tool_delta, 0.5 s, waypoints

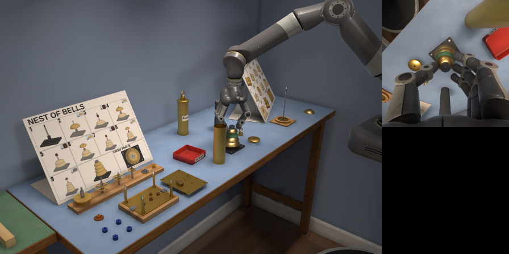R 174 590 1421, 0 100 0, -99 0 -15, 33, tips 0 -29 176, 30 26 178, 0 27 178, -30 26 178. Camera 701, 0 39 92, 100 0 0

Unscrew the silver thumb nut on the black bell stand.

R500514499500500500553t500471500i500530500m500529500r500530500
